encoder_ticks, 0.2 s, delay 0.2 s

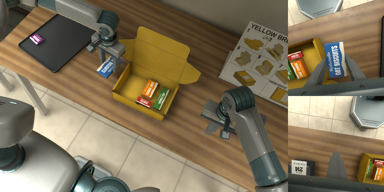R joints 88 77 -74 122 -83 102 -134, 456 -439 978, 0 0 -100, 1 100 0, 0. L joints 104 20 -107 103 100 -76 71, 569 40 910, -1 0 -100, 14 99 0, 55. Torso joints 646. Base. Camera 41 -287 1861, 44 12 -89, 43 -90 9
3048,2921,1206,3431,1104,3209,523,0,3226,2276,831,3215,3189,1186,2856,55,646,0,0,2048

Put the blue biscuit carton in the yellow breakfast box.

3049,2920,1206,3431,1105,3210,524,0,3190,2119,835,3078,3191,1201,2966,51,645,0,0,2048
